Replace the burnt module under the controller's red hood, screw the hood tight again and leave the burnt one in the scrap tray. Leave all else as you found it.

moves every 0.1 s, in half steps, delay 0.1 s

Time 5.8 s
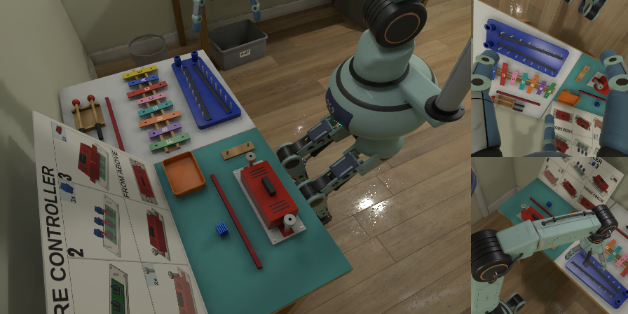C554 R491588419500600500533500406142t500418647i571541647m429541647e576508426

hold
E497490
E491467
E484441
E481429
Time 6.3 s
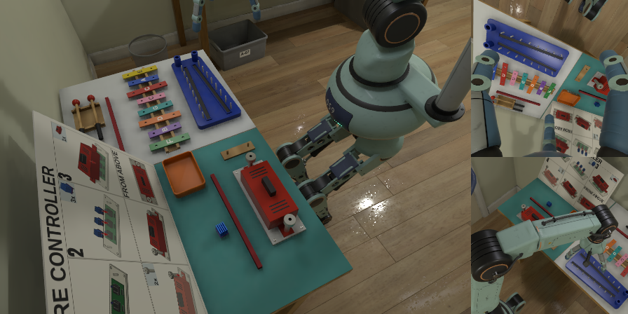C554 R491588419500600500533500406142t500418647i571541647m429541647e576508426

E484440
hold
hold
hold
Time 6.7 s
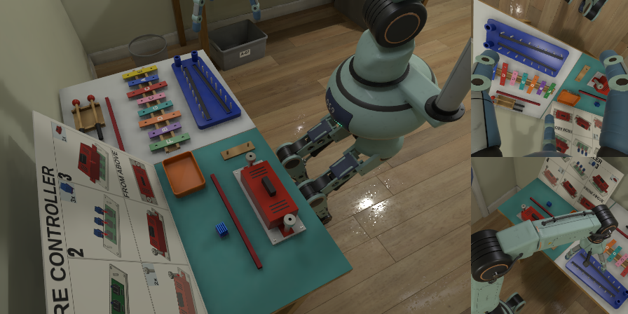C554 R491588419500600500533500406142t500418647i571541647m429541647e576508426

hold
hold
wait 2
R504506486500516500500t500512500i490494500m510494500
R507512475500532500500
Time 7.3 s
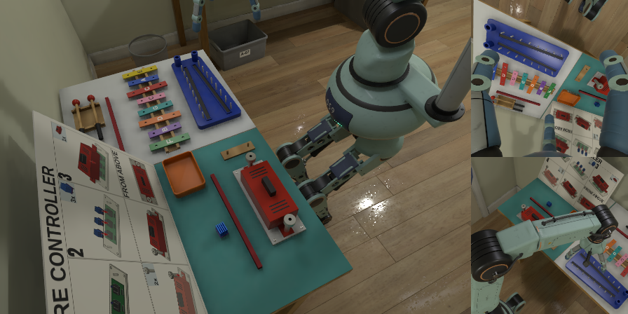C554 R491588419500600500531500405142t500418647i571541647m429541647e576508426

R508512468500538500500t500511500i491495500m509495500
R508510468500538500500t500507499i491495499m509495499
R508510468500538500500t500506500i491495500m509495500
R509510469500538500500t500505500i491495500m509495500
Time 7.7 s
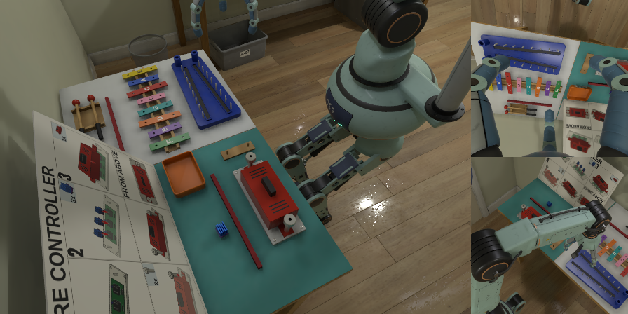C554 R493590412500600501503501400116t500433647i557533647m443533647e577508426

R510512467498538499500t500506500i490494500m510494500
R508512468498538499500t500507500i490494500m510494500
R508512468500538500500t500508500i490494500m510494500
R508512468500538500500t500508500i490494500m510494500
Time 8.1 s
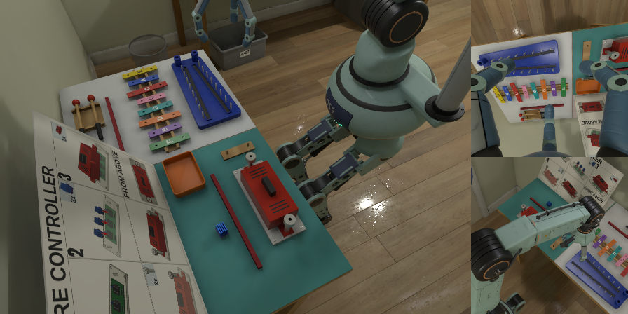C554 R495593404500600501471501404091t500442647i544525647m456525647e576508425

R509512469499538502500t500508500i490494500m510494500
R508512468497536501500t500508500i489494500m511494500
R508510468498536499500t500508500i489494500m511494500
R509512469500538500500t500511500i489494500m511494500
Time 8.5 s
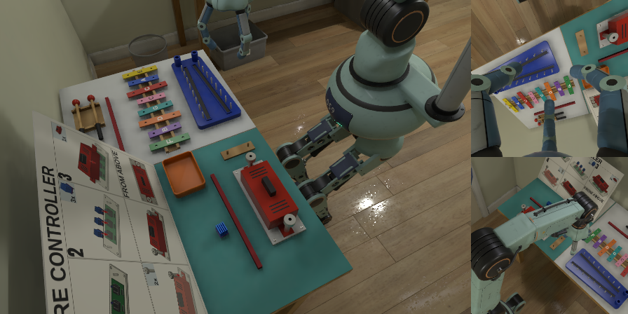C554 R497596397500600500445500417066t500452647i532519647m468519647e576508424

R510512467500538500500t500512500i495497500m505497500
R510512467498538499500t500512500i495497500m505497500
R508512468498538499500t500512500
R508514467500538500500t500505499i492495498m508495498
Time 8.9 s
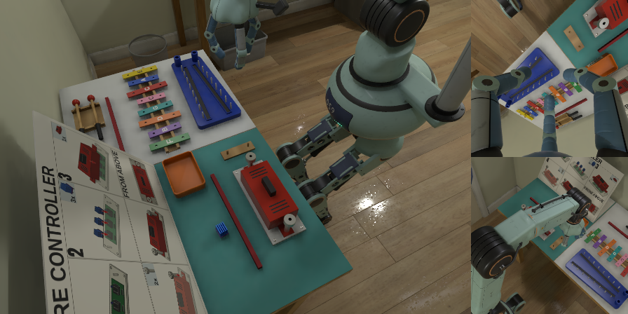C554 R499598391500600500425500433047t500464647i526515647m474515647e575508424

R508512467500538500500t500517494i477487489m523487489
R508510468500538500500t500506498i494496497m506496497
R508510468500538500500t500501501i506504502m494504502
R508510468498538499500
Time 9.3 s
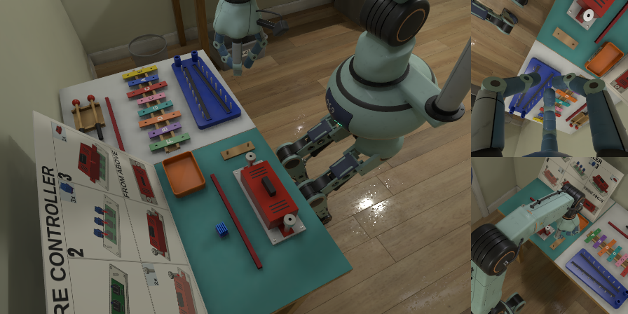C554 R501601384500600501409500458018t500477644i512507642m488507642e573509422

R508512468498538499500
R507514470500538500500
R508512468499536502500
R509512469499538502500
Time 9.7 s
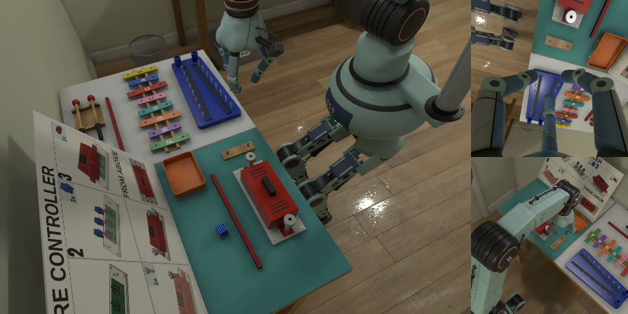C554 R503604376500600500401500489039t500472646i524514646m476514646e571510419

R511512470500538500500
R509512471498534499500
R504506482498522499500
R502502495
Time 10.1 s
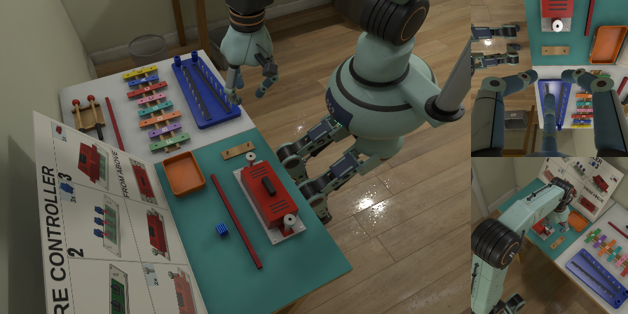C554 R504606370500600500401500512039t500472646i524514647m476514647e570511418

hold
hold
R500504496500516500500
R500510489500532500500
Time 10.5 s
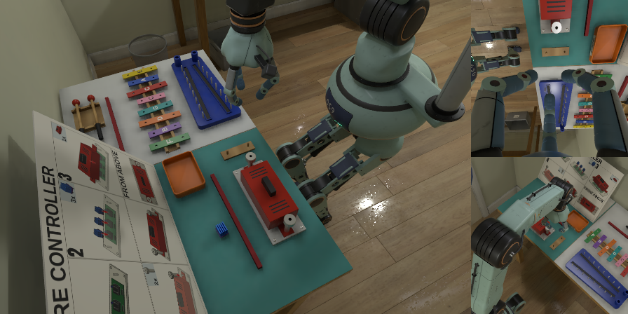C554 R505606370500600500402500519039t500472646i524514647m476514647e569511417

R501512487500538500500
R500512489500538500500
R500514489500538500500
R502514490500538500500
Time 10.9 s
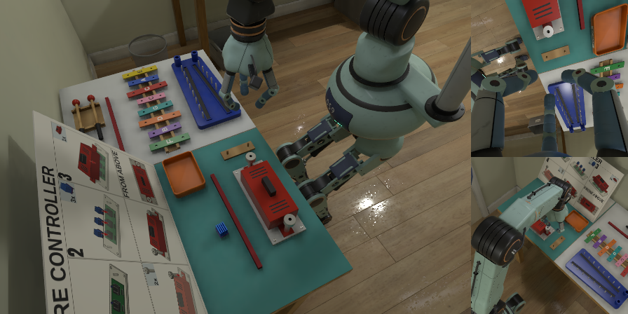C554 R505609367500600500411500546039t500472646i524514647m476514647e568512416

R502512490500538500500
R502510490500538500500
R502510490500538500500
R502510490500536500500
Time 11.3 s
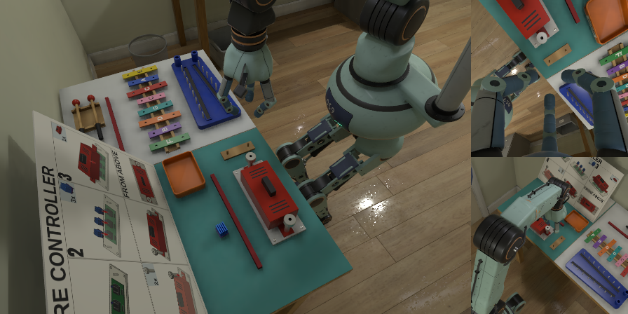C554 R505612365500600500428500570039t500472646i524514647m476514647e566513414

R502512490500536500500
R500512489499538502500
R500512491499538502500
R500514491500538500500
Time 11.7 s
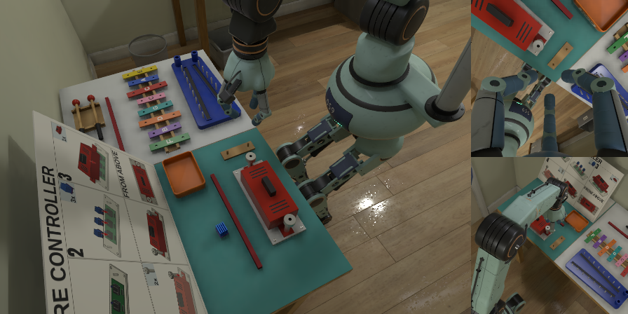C554 R505614363500600500448500585039t500472646i524514647m476514647e566513413

R502514490500538500500
R503512488500538500500
R502512490500538500500
R500512489500538500500
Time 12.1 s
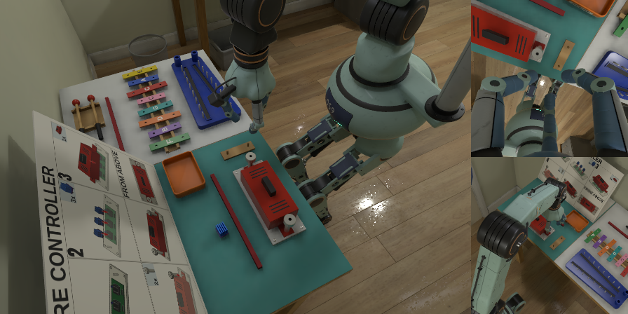C554 R506617360500600500478500598039t500472646i524514647m476514647e564514411

R500512489500536500500
R502512490500538500500
R502512490500538500500
R502510490500538500500
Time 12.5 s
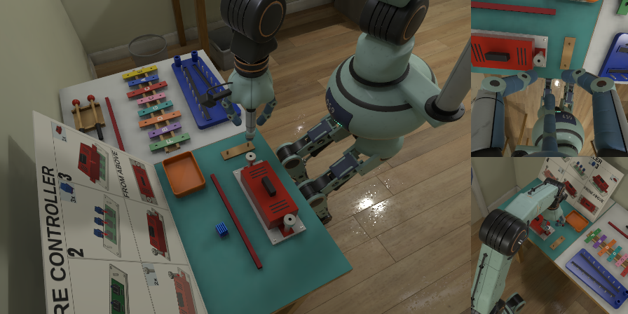C554 R506620358500600500507500600039t500472646i524514647m476514647e562515409

R502510490500538500500
R502512490499538502500
R500514489499536502500
R501512492500536500500
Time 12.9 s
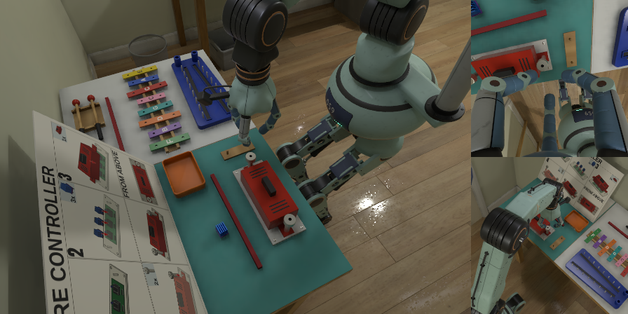C554 R507622356500600500532500595039t500472646i524514647m476514647e562516408

R501512492500538500500
R502510490498536499500
R502506495498522499500
R501502498
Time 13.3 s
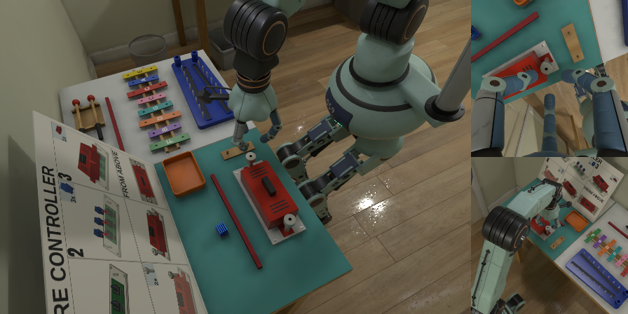C554 R507625354500600500556500583039t500472646i524514647m476514647e561517406

hold
hold
R499510497
R500518496
R500524496
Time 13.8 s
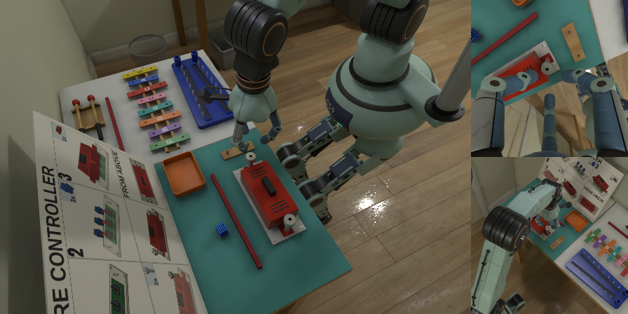C554 R507626354500600500557500582039t500472646i524514647m476514647e560518405

R502526496
R502528496
R502526495
R500524496
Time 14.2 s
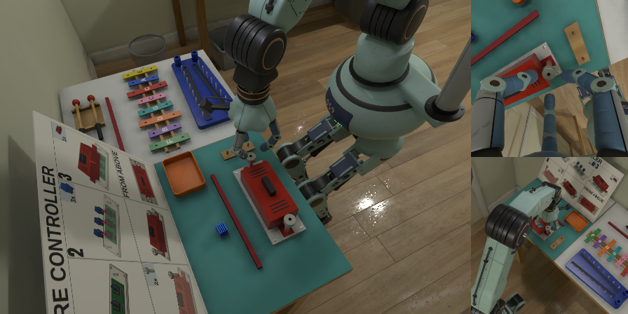C554 R507632353500600500557500582039t500472646i524514647m476514647e557520403

R498522499
R499520502
R500518500
R500514500
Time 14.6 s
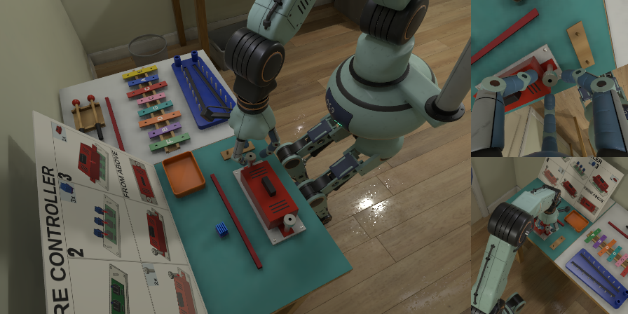C554 R507637353500600500557500582039t500472646i524514647m476514647e556521401

R500512500
R502510501
R502508501
hold
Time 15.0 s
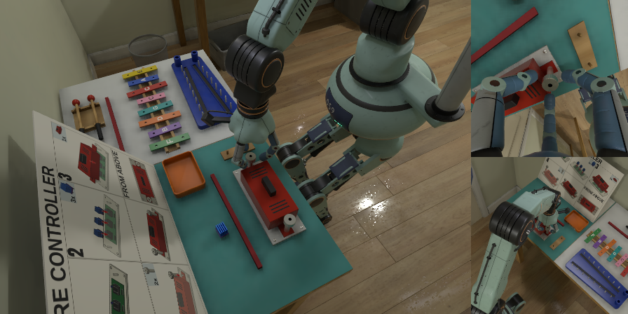C554 R507639353500600500557500582039t500472646i524514647m476514647e555522401

hold
hold
Rt500505500i496497500m504497500
hold
Ri496497500m504497500
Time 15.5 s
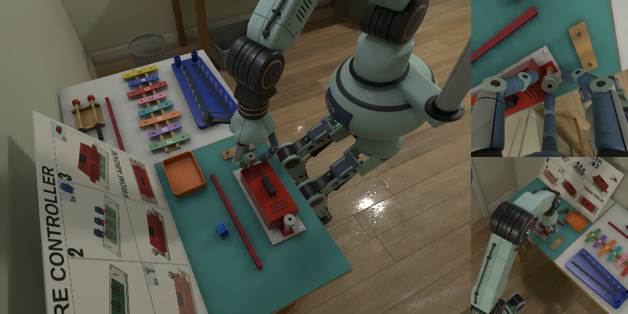C554 R507639353500600500557500582033t500476646i522512647m478512647e555522401

Rt500505500i496498500m504498500
Rt500505500i496498500m504498500
Ri496498500m504498500
Rt500505500i496497500m504497500
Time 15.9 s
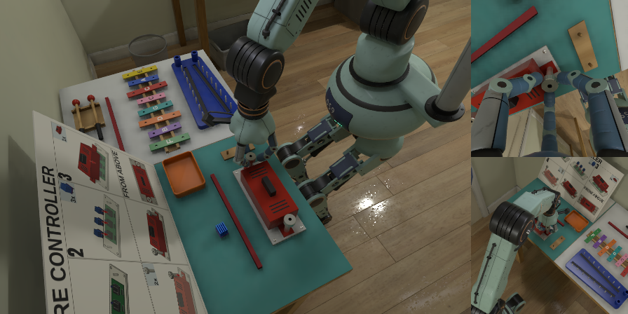C554 R507639353500600500557500582024t500481647i518510647m483510647e555522401

Rt500499500i499500500m504497500
Rt500507497i490494495m510495495
Rt500522488i472484481m527485481
Rt500534477i461478464m538478464
Rt500528483i467481473m533482473
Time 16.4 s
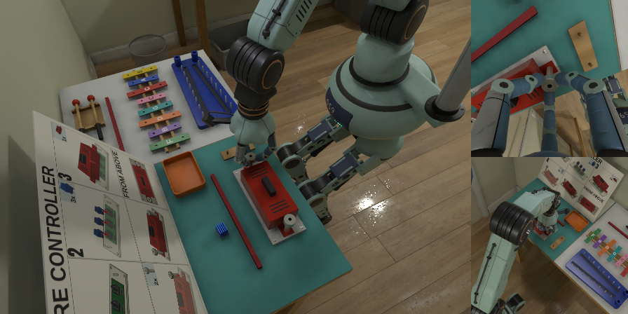C554 R507639353500600500557500582018t500483646i516509646m485508646e555522401

Rt500526483m532483474
Rt500527482i465480471m535483472
Rt500528482i464480470m536483471
Rt500531478i461478464m539481465
Rt500534475i459476459m541479460
Ri458476458m542479459
hold
R499498502500494500500m542480459
R499498502500484500500
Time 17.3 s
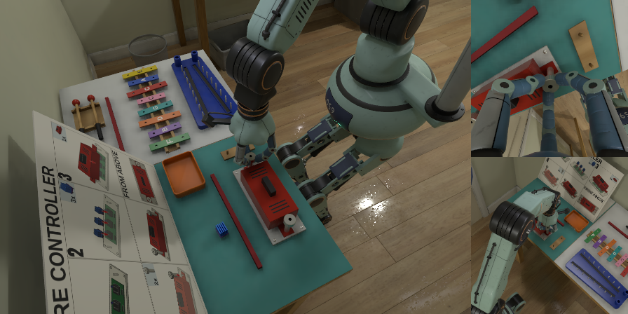C554 R507640352500600500556500583017t500485645i515509646m485507645e555522401

R499498502500470500500
R499496502500454500500
R499496502500440500500
R499498502500426500500i461474459m544483459
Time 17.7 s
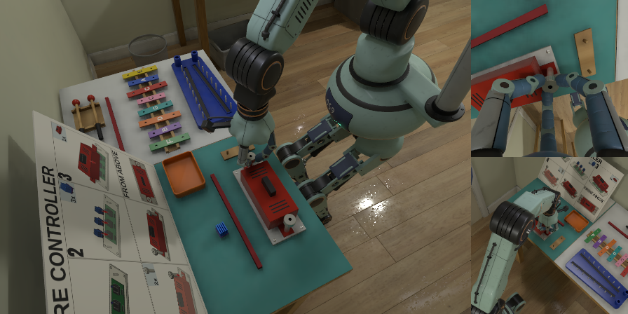C554 R507640353500600500532500595017t500485645i513511645m483504645e555522401

R500498500500416500500
R502498501500408500500i463471459m546487459
R501498503500404500500
R499496502500402500500t500532477m547488459
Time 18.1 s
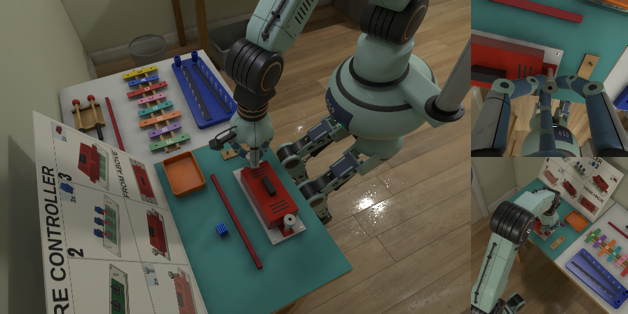C554 R507640352500600500469500595017t500485644i512512645m482502645e555522400

R499496502500400500500i463470458
R499498502500400500500
R497498501498402499500m547489459
R497498503498404499500
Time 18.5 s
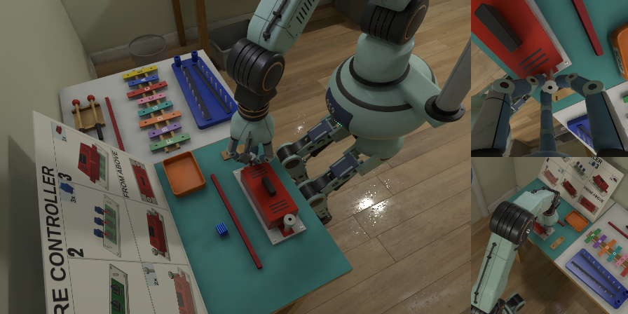C554 R507640352500600501418500557016t500485645i513510645m483503645e555522400

R497498503500424500500
R496498500500462500500t499533477i462472459m546488459
hold
Rt500531476i457492464m534470461
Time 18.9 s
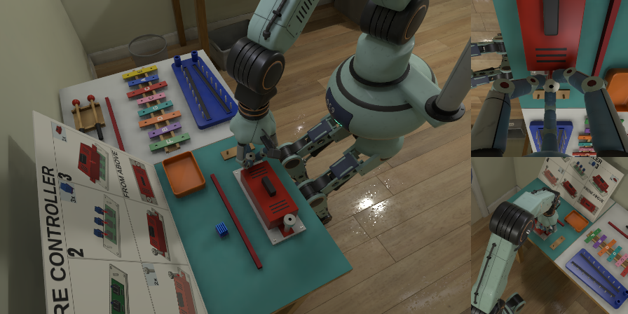C554 R508640354501600501400501508014t500490642i508486636m499519642e555522401

Rt500527480i469502478m519465472
R492494479t500515491i482501490m511483487
Rt500501500i499501501m497502501
Rt500499499i501502500m495503500
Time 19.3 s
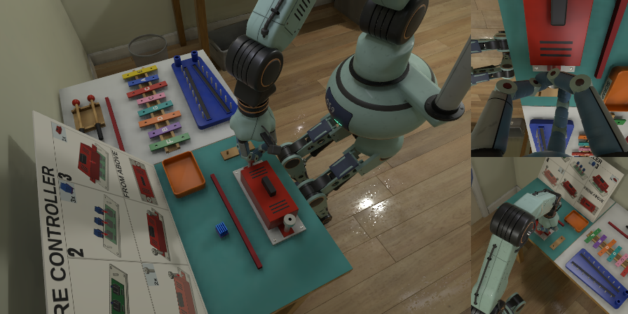C554 R508640356501600501400501508018t500490643i509483636m511518636e555522401

Rt500498498i501504499m494504500
Rt500492498i508511502m483505505
Rt500489500i511517507m479500508
Rt500487500i511520508m478496508
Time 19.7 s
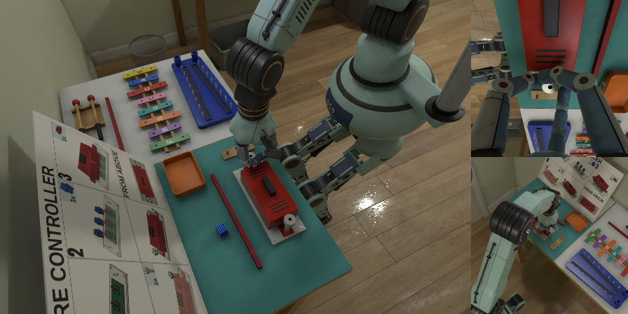C554 R507639353501600500400501508024t500480644i514489637m500522638e555522400

Rt500492502i509516507m484496506
Rt500498502i505513505m489496504
Ri502509503m492497502
Ri500506501m495497501
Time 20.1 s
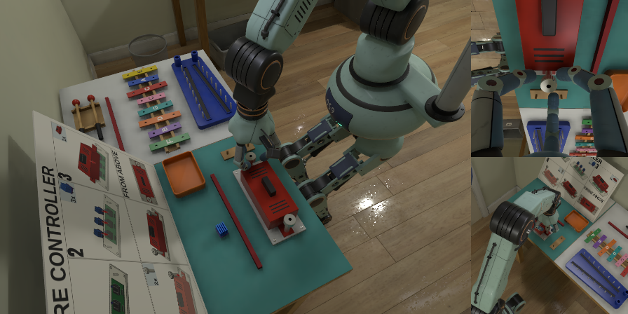C554 R507639353500600500400500508037t500471646i524507645m481517646e555522401

Ri499504500
Ri500502500
hold
Rm499500500
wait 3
Rt500504500i496498500m504497500
hold
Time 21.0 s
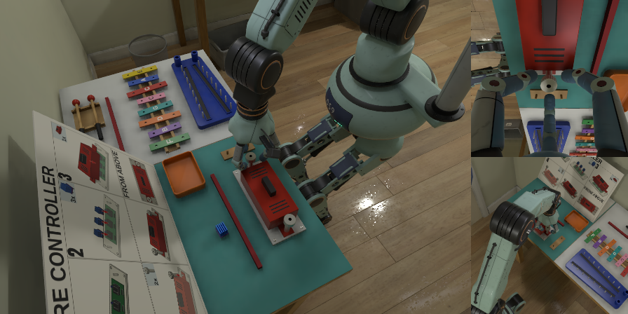C554 R507639353500600500400500508040t500472646i524514646m476514647e555522401

Rt500504500i496498500
Rt500504500i496498500m504498500
Rt500504500i496498500m504498500
Rt500504500i496498500m504498500
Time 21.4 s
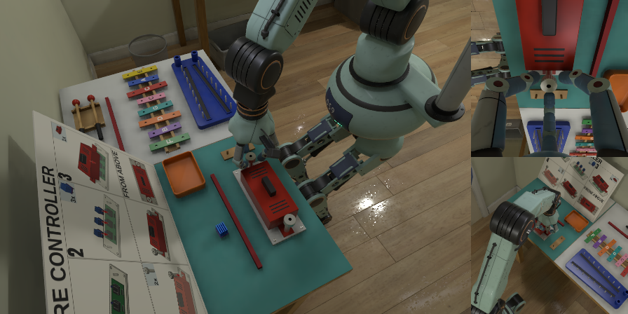C554 R507639353500600500400500508029t500477646i519511647m480511647e555522401

Rt500504500i496498500m504498500
Rt500504500i496497500m504498500
Rt500499500i496497500m504497500
Rt500502499i497498499m503498499
